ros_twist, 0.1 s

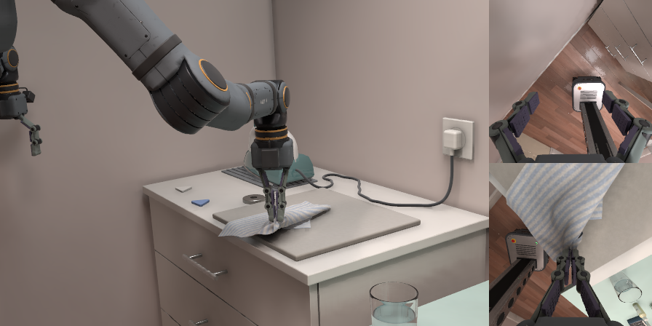R 423 -439 920, 0 0 -100, 9 -100 0, 2. L 532 216 1014, 0 0 -100, 0 -100 0, 106. Camera -759 -712 1312, 94 26 -23, 25 -96 -7

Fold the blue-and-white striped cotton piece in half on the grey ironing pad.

right_twist: {linear: {x: 0.000, y: 0.000, z: 0.000}, angular: {x: 0.00, y: 0.00, z: 0.00}}
right_gripper: {position: 0.000}
left_twist: {linear: {x: 0.000, y: 0.000, z: 0.000}, angular: {x: 0.00, y: 0.00, z: 0.00}}
left_gripper: {position: 0.106}
